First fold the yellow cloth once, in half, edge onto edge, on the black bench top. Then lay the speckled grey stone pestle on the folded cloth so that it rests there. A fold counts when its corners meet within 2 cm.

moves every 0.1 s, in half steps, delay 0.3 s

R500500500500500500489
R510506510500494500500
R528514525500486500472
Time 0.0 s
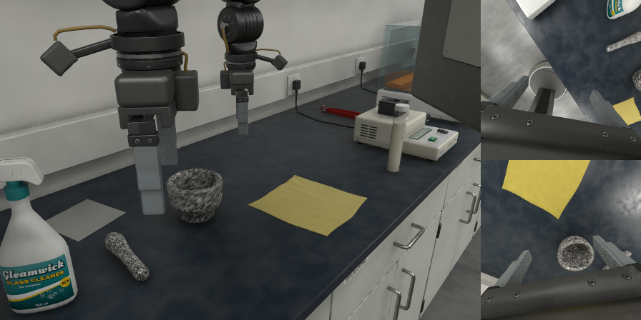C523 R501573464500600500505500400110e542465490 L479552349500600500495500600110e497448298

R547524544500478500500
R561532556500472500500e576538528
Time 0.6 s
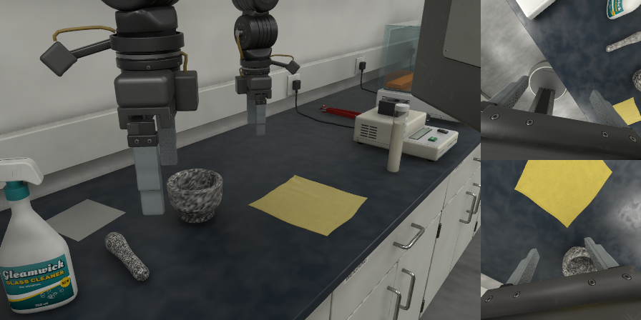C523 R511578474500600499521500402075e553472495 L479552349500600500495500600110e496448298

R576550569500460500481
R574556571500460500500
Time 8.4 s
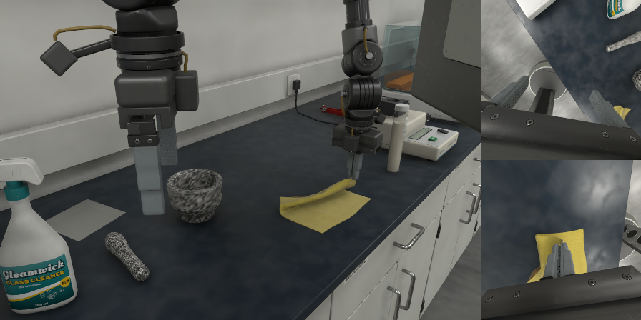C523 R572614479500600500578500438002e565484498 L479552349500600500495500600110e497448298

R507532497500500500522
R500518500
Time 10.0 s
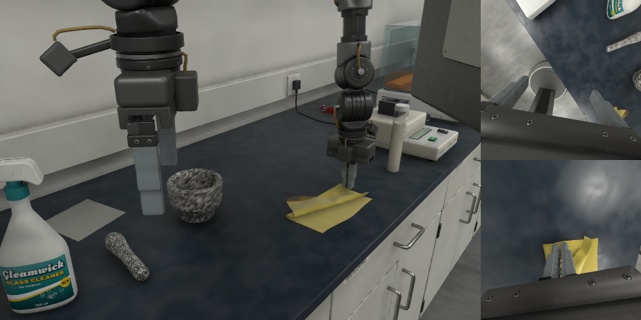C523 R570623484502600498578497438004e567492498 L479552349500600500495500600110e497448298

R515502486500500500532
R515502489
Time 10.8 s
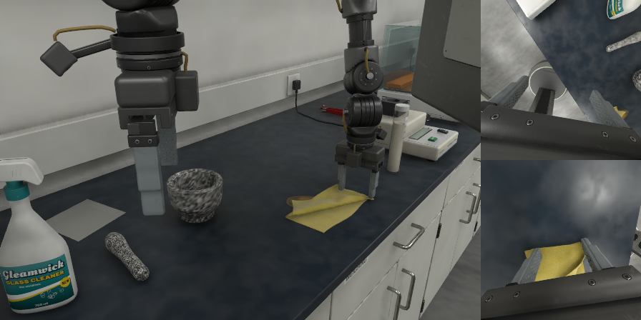C523 R575624479502600498578497438071e568494498 L479552349500600500495500600110e497448298

hold
R502478497498502499500
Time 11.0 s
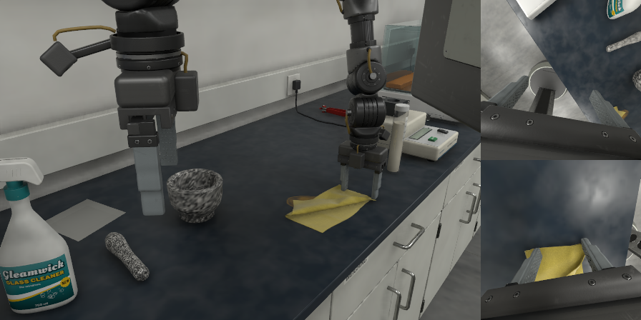C523 R577624479502600498578497438071e568495498 L479552349500600500495500600110e497448298

R498452496498506499495
R480432498501520498500
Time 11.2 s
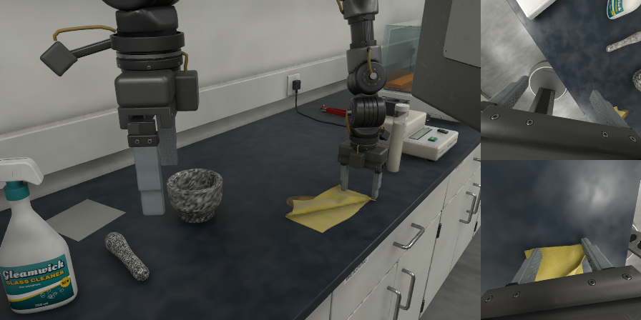C523 R577624479502600498578497438071e568494498 L479552349500600500495500600110e497448298

R458428497503538500483
R431450497502552501500
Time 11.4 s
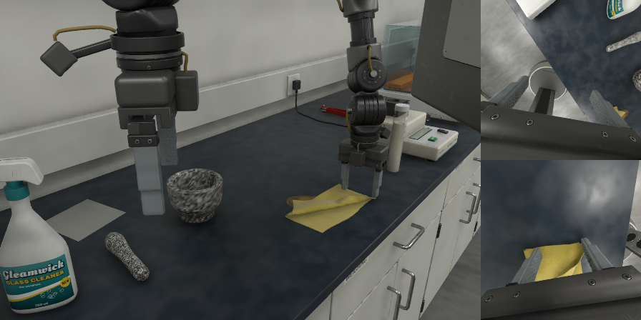C523 R577622478502600498578497437071e568493498 L479552349500600500495500600110e497448298

R410476494502562501485
R399494496500568500500
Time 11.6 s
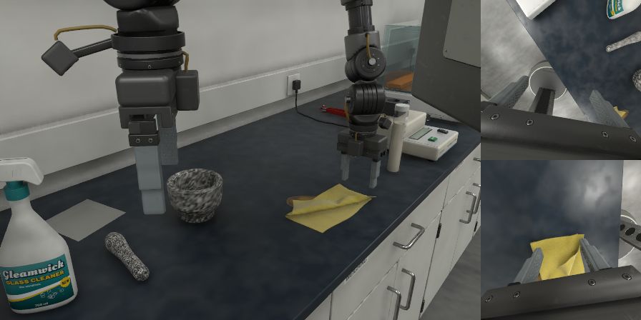C523 R574615478502600498572497431059e565487498 L479552349500600500495500600110e497448298

R399500496500570500487
R404502497502570501500
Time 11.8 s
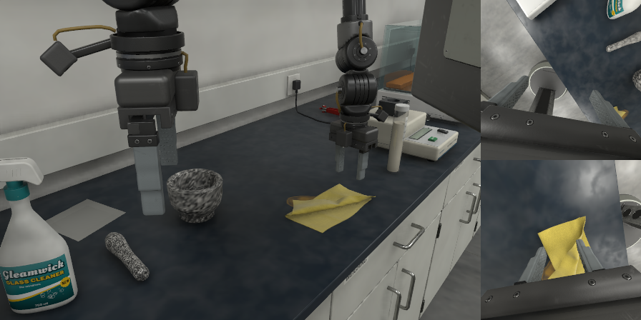C523 R567610478501600499557498418047e563480497 L479552349500600500495500600110e497448298

R413502494503566500497
R429500496503558500500
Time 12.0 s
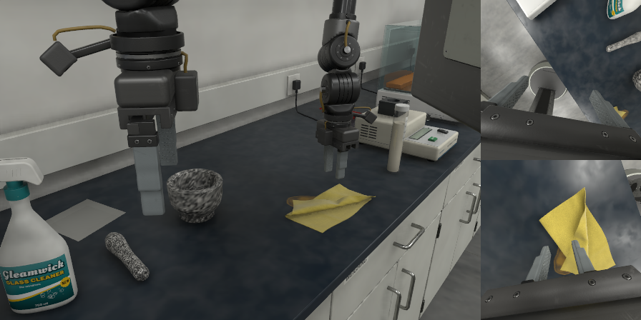C523 R556610477501600499535498406032e563480497 L479552349500600500495500600110e497448298

R446500496502548501500
R471500499502528501500
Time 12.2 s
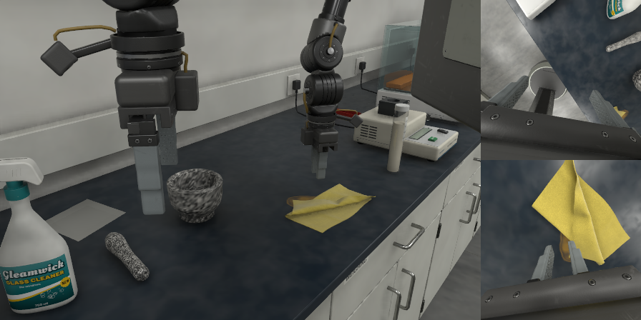C523 R547610477500600499512499401024e563482498 L479552349500600500495500600110e497448298

hold
hold
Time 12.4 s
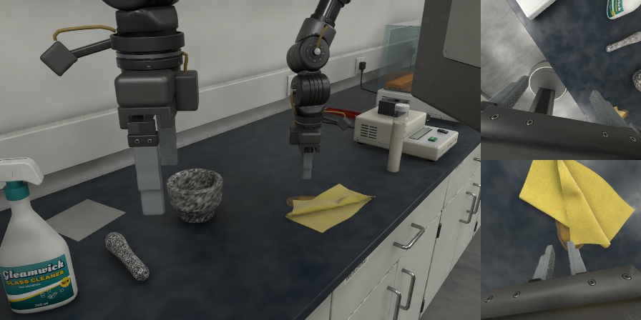C523 R539610476500600500492500400024e563485498 L479552349500600500495500600110e497448298

R501500498
hold
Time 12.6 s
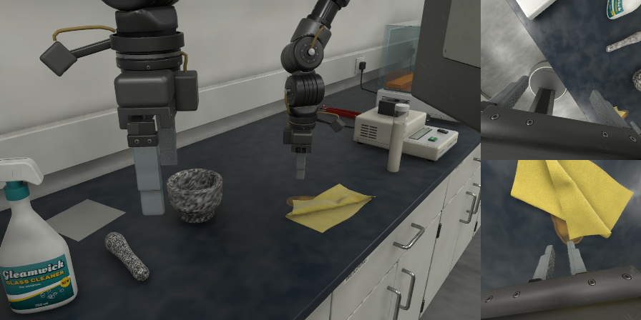C523 R537610476500600500484500401024e563487498 L479552349500600500495500600110e497448298

hold
R498512486500498500500
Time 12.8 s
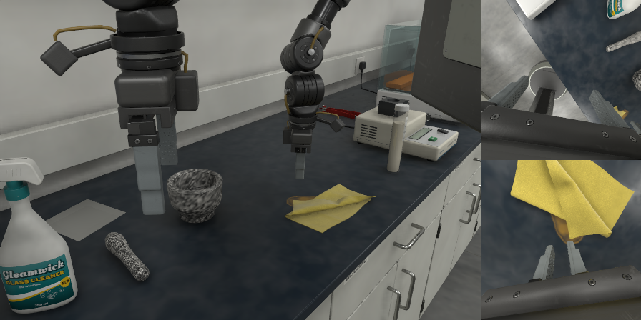C523 R537610476500600500484500401024e563488498 L479552349500600500495500600110e497448298

R494528471500496500500
R493542463500494500500
R493548465500494500500
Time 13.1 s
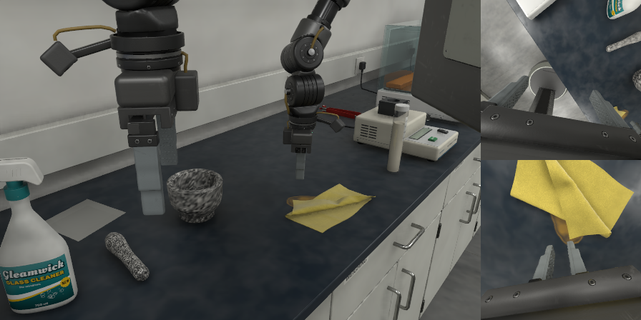C523 R537610476500600500484500401024e563488498 L479552349500600500495500600110e497448298

R494548474500494500500
R497544483
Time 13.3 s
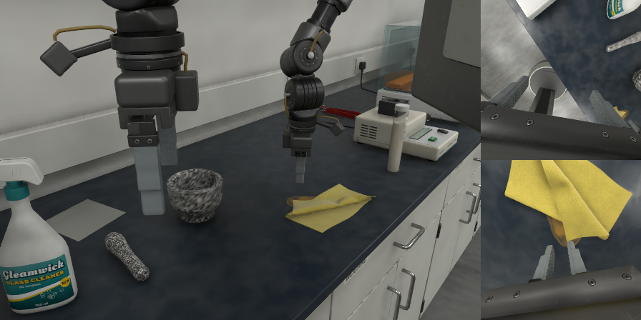C523 R537613473500600500485500401024e564492498 L479552349500600500495500600110e497448298

R499532494500498500500
R501522498500498500496
